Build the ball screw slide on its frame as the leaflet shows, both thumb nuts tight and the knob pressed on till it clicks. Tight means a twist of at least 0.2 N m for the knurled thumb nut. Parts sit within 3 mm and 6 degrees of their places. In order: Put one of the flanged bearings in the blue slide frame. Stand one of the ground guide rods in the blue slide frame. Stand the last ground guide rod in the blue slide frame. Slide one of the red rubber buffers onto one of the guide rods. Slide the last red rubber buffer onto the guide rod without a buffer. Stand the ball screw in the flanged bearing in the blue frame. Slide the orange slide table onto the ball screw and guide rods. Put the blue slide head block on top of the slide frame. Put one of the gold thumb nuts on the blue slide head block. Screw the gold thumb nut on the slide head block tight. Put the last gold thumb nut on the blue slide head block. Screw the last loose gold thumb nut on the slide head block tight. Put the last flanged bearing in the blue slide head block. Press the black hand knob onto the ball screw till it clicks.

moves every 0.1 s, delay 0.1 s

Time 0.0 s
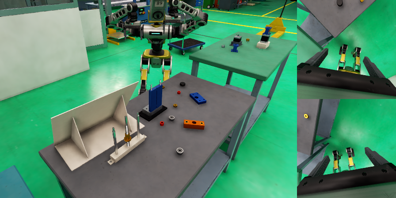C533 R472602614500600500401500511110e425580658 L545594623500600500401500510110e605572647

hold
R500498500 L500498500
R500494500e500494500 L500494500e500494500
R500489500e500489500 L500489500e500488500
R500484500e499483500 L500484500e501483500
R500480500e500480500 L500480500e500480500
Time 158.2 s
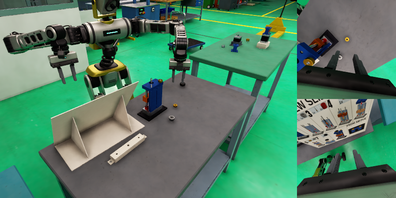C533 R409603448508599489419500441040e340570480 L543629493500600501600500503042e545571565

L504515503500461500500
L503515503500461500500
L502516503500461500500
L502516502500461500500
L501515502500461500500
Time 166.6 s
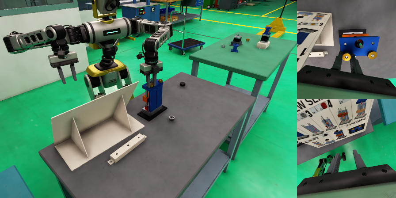C533 R409603448508599489419500441040e340569480 L504624473501600500594499535024e525568542

L499500500500556500500
L499500500500556500500
L499500500500557500500
L499500500500557500500
L499500500500557500500
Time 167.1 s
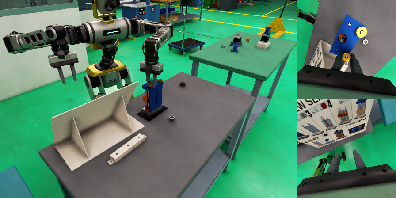C533 R409603448508599489419500441040e340569480 L504624473500600499578499437024e526569542

L499500500500556500500
L500500500500556500500
L500500500500557500500
L500500500500557500500
L500500500500556499500
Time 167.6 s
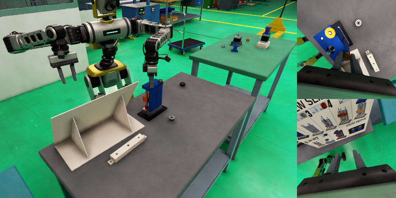C533 R409603448508599489419500441040e340569480 L504624473499600500485499401024e525570542

L500500500500556499500
L500500500500557500500
L500500500500557500500
L500500500500556500500
L500500499500556500500
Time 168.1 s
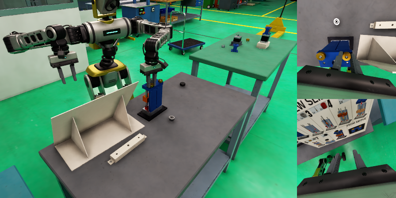C533 R409603448508599489419500441040e340569480 L504624473499600500407499463024e525571542

L500500499500553500500
L500500499500534500500
hold
hold
hold
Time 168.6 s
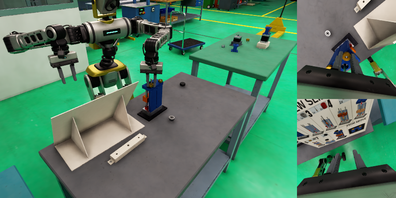C533 R409603448508599489419500441040e340569480 L504624473500600500401500513024e525571542

L500499499500492500514
L500498499500482500509
L500499500500464500500
L500500501500448500500
L500500501500441500500
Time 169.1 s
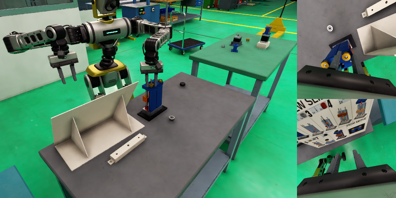C533 R409603448508599489419500441040e340569480 L504624473499600500406500465033e525570542

L500500500500440500500
L500500500500439500500
L500500500500439500500
L500499500500440500500
L500499500500440500500
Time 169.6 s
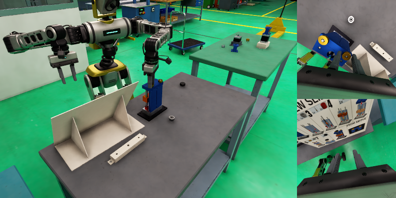C533 R409603448508599489419500441040e340569480 L504623473500600500490500400033e525570542

L500500500500439500500
L500500500500439500500
L501500500500440500500
L501500500499440500500e501496500
L500500500499439500500
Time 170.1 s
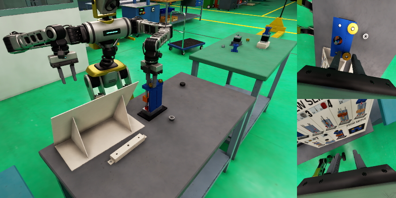C533 R409603448508599489419500441040e340569480 L504623473500600499585499447033e525569542

L500500500500439500500
L500501500500440500500
L500500500500440500500
L500500500500439500500
L500500500500439500500
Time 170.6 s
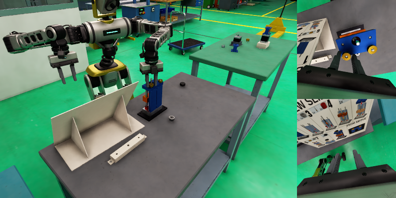C533 R409603448508599489419500441040e340569480 L504623473501600500584499554033e525568542

L500500500500440500500
L500499500500440500500
L500500500500439500500
L500500500500439500500
L500500500500439500500e499494501
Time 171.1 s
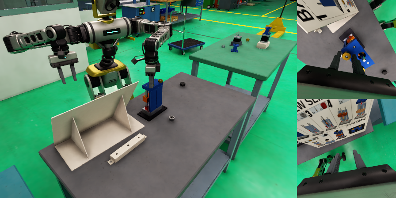C533 R409603448508599489419500441040e340569480 L504623473501600500489500599033e525567542

L500500500500444500500
L500500500500465500500
L500500500500487500500
hold
L500500500500500500500
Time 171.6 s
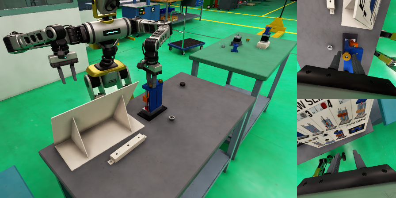C533 R409603448508599489419500441040e340569480 L504623473500600501439500579033e524566542

hold
L500500500500501500479
L500500500500508500500
L500500500500518500500
L501500500500535500500
L500500500500551500500
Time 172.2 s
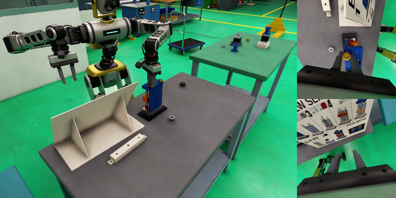C533 R409603448508599489419500441040e340569480 L504623473500600501463500593024e524566542

L500500500500559500500
L500500500500561500500
L500500500500561500500
L500500500500560500500
L500500500500560500500
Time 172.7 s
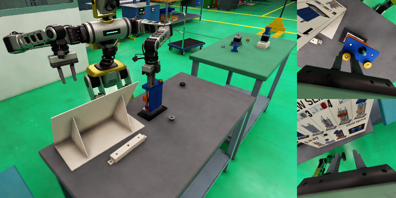C533 R409603448508599489419500441040e340569480 L504623473501600500566500575024e525568542

L500500500500561500500
L500500500500561500500
L500500500500561500500
L500500500500561500500
L499500500500560500500
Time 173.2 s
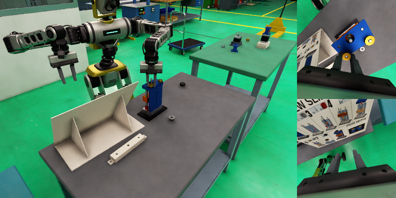C533 R409603448508599489419500441040e340569480 L504624473500600499596500473024e526569542

L500500500500560500500
L500500500500561500500
L500500500500561500500
L500500500500561500500
L500500500500561500500
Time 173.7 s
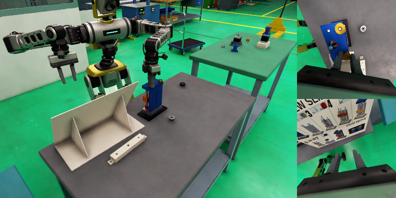C533 R409603448508599489419500441040e340569480 L504624473499600500518500402024e525570542

L500500500500560500500
L500500500500560500500
L500500500500561499500
L500500500500561500500
L500500500500561500500
